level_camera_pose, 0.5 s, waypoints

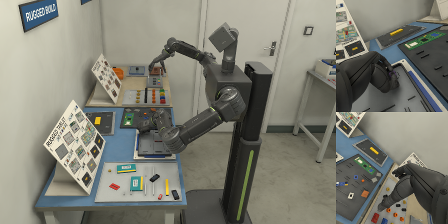R -48 584 1712, 0 100 0, -100 0 -5, 81, tips 13 -10 103, 18 89 104, 3 89 105, -11 90 102, -24 88 86. L -119 856 1400, -9 91 40, 100 8 5, 5, tips 15 -26 91, 15 -50 92, 5 -37 56, -8 -35 50, -18 -34 45. Base. Camera 875, 1 46 89, 100 -3 0
R488646678500600500400500495081t500500500i500500500m500500500r500500500l500500500 L470714600491591540600508505005t500500500i500500500m500500500r500500500l500500500 B500500500

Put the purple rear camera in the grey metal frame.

L471714602491591540600508505000t499495498i501504498r500501501l501500500
